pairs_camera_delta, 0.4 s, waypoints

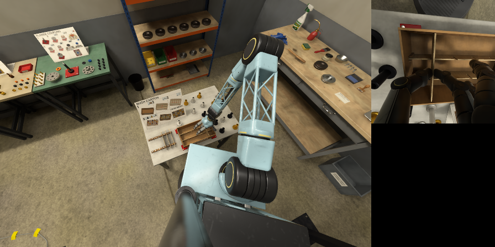R 184 40 1157, -11 45 88, -92 29 -26, 0, tips 0 -12 175, 30 94 176, 0 8 177, -30 94 176. Base. Head 13 65. Camera 1138, 0 -43 -90

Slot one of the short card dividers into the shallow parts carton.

position x=+0 y=+3 z=+7 rotation rx=+0.1 ry=+0.5 rz=-0.2 thumb thumb_x=+0 thumb_y=+25 thumb_z=-14 index index_x=+0 index_y=+0 index_z=+0 middle middle_x=+0 middle_y=-39 middle_z=-26 ring ring_x=+0 ring_y=+0 ring_z=+0 | base forward=+0 left=+0 turn_left=+0.0 | head pan=-0.5 tilt=-0.1
